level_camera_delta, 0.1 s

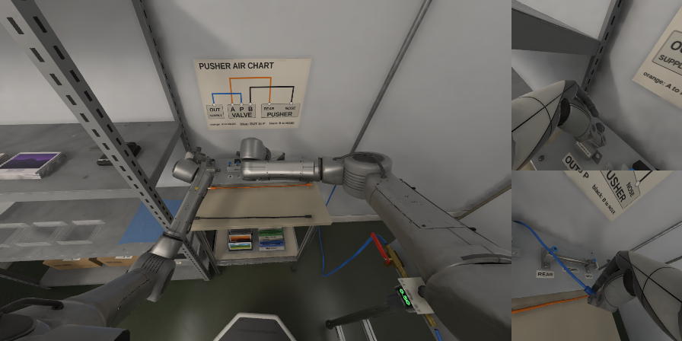R 95 546 554, 27 96 -4, 61 -14 78, 1, tips 16 37 135, 17 61 136, 7 48 72, -11 44 64. L -247 551 663, 49 56 67, 82 -2 -58, 5, tips 17 -35 122, 19 -66 124, 7 -47 80, -11 -44 71. Base. Head 3 44. Camera 668, 0 70 72, 100 0 0

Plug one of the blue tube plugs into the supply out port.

R504477498501487495499t501510498i501491497m500500500r500500500 L500500500500500500501t500500500i500501500m500500500r500499499 B500500500
